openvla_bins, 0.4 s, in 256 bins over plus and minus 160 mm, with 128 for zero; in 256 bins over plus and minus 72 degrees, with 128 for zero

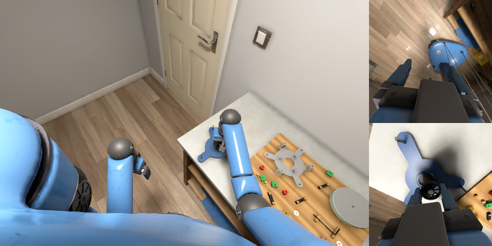R 178 108 858, 1 56 83, 99 8 -7, 48. L -201 204 737, 0 55 83, 95 26 -17, 94. Base. Camera 836, 0 -56 -83

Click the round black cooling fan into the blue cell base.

120 125 140 128 128 128 105 128 128 128 128 128 128 255 128 128 128
